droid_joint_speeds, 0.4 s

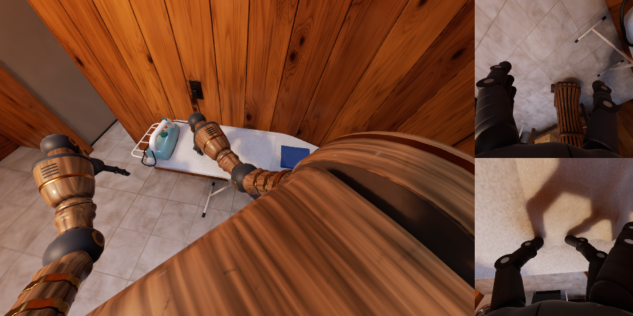R joints 38 -4 59 -3 -97 139, 657 -204 896, 0 -1 -100, -73 -69 1, 34, tips 0 -26 144, 23 103 129, 0 26 146, -23 101 130. L joints 48 0 54 0 -102 90, 698 237 975, 0 0 -100, 0 -100 0, 126, tips 0 76 145, 23 -74 147, 0 -74 147, -23 -74 147. Torso joints 869. Camera 110 -42 1584, 50 -34 -80, -56 -83 0

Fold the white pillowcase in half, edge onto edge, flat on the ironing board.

[0.04, -0.02, -0.06, -0.01, 0.02, 0.01, 0.56, 0.000, -0.012, -0.001, 0.000, 0.000, 0.000, 0.000, 0.002, 0.000, 0.000, 0.000, 0.000, 0.00, 0.00, 0.01, 0.00, 0.00, 0.00, 0.00, 0.000, 0.000, 0.000, 0.000, 0.000, 0.000, 0.000, 0.000, 0.000, 0.000, 0.000, 0.000, 0.000]
